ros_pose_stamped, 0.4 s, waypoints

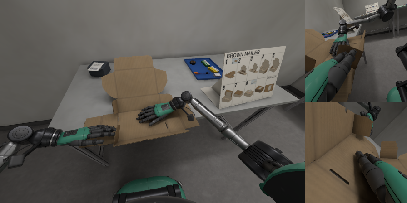R 441 -77 757, -1 31 -95, -11 94 31, 30, tips 56 104 74, 27 144 97, 5 154 102, -17 144 98, -40 123 85. L 304 194 816, -30 -41 -86, -43 87 -26, 30, tips 55 -104 74, 27 -143 97, 4 -154 100, -17 -145 98, -40 -122 85. Base. Head -8 40. Camera 145 -12 1272, 66 -10 -75, -13 -99 2
right_pose: {position: {x: 0.4407, y: -0.0771, z: 0.7569}, orientation: {x: -0.057, y: 0.986, z: 0.159, w: 0.006}}
right_gripper: {position: 0.0298}
right_thumb: {thumb_x: 0.0558, thumb_y: 0.1039, thumb_z: 0.0743}
right_index: {index_x: 0.0272, index_y: 0.1438, index_z: 0.0965}
right_middle: {middle_x: 0.0048, middle_y: 0.1536, middle_z: 0.1015}
right_ring: {ring_x: -0.0174, ring_y: 0.1439, ring_z: 0.0981}
right_little: {little_x: -0.0401, little_y: 0.1231, little_z: 0.0848}
left_pose: {position: {x: 0.3040, y: 0.1943, z: 0.8164}, orientation: {x: 0.189, y: -0.947, z: 0.176, w: 0.192}}
left_gripper: {position: 0.0301}
left_thumb: {thumb_x: 0.0553, thumb_y: -0.1038, thumb_z: 0.0743}
left_index: {index_x: 0.0270, index_y: -0.1434, index_z: 0.0971}
left_middle: {middle_x: 0.0042, middle_y: -0.1545, middle_z: 0.1005}
left_ring: {ring_x: -0.0174, ring_y: -0.1445, ring_z: 0.0977}
left_little: {little_x: -0.0396, little_y: -0.1224, little_z: 0.0851}
base: {forward: 0.0000, left: 0.0000, turn_left: 0.000}
head: {pan: -0.133, tilt: 0.700}

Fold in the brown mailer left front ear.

right_pose: {position: {x: 0.4395, y: -0.0816, z: 0.7398}, orientation: {x: -0.051, y: 0.992, z: 0.112, w: -0.003}}
right_gripper: {position: 0.0158}
right_thumb: {thumb_x: 0.0548, thumb_y: 0.1038, thumb_z: 0.0742}
right_index: {index_x: 0.0261, index_y: 0.1387, index_z: 0.1027}
right_middle: {middle_x: 0.0015, middle_y: 0.1272, middle_z: 0.1231}
right_ring: {ring_x: -0.0175, ring_y: 0.1400, ring_z: 0.1034}
right_little: {little_x: -0.0402, little_y: 0.1222, little_z: 0.0848}
left_pose: {position: {x: 0.2772, y: 0.2360, z: 0.7958}, orientation: {x: 0.251, y: -0.929, z: 0.257, w: 0.086}}
left_gripper: {position: 0.0303}
left_thumb: {thumb_x: 0.0553, thumb_y: -0.1037, thumb_z: 0.0744}
left_index: {index_x: 0.0271, index_y: -0.1437, index_z: 0.0969}
left_middle: {middle_x: 0.0044, middle_y: -0.1539, middle_z: 0.1018}
left_ring: {ring_x: -0.0177, ring_y: -0.1454, ring_z: 0.0965}
left_little: {little_x: -0.0399, little_y: -0.1225, little_z: 0.0848}
base: {forward: -0.0001, left: 0.0002, turn_left: 0.000}
